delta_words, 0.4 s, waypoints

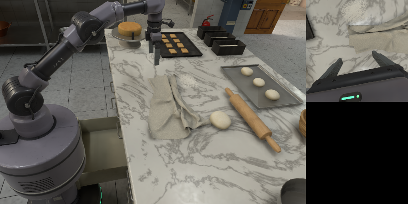R 50 501 944, 7 100 5, 25 4 -97, 110. Camera 1533, 6 65 76, 100 -9 0

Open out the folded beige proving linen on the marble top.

R right 8 down 13 away 3 tipaway 1 ccw 10 tipright 1 close 21
